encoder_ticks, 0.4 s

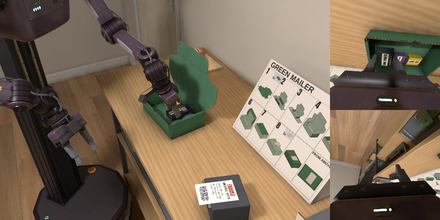R joints 36 73 -81 121 -14 -48 98, 433 -255 139, 58 0 -82, 0 100 0, 60. L joints 25 7 -34 72 -16 -89 104, 551 114 88, 17 27 -95, -85 53 0, 45. Torso joints 929. Base. Camera 1059 -793 860, -42 69 -59, 88 48 -6
2460,2880,1128,3429,1885,1504,3161,60,2327,2123,1663,2872,1862,1035,3230,45,929,0,0,2048

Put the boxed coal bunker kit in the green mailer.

2459,2880,1127,3429,1888,1504,3160,60,2357,2123,1606,2738,1854,1151,3278,59,929,0,0,2048
